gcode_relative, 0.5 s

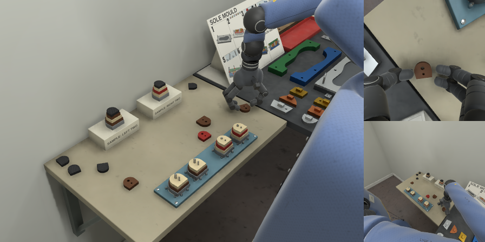R 606 -401 16, 1 1 -100, 53 85 1, 45, tips 0 -35 159, 15 33 160, -15 33 160. Base. Camera -119 675 967, 55 -55 -63, -71 -71 1

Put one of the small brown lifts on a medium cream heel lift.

G91 G1 X0.0 Y-0.4 Z-3.4 A0.0 B0.0 C0.0 S44.0
M100 (thumb) 0.0 1.6 0.0
M100 (index) 0.0 -2.6 0.1
M100 (middle) 0.0 -2.5 0.0
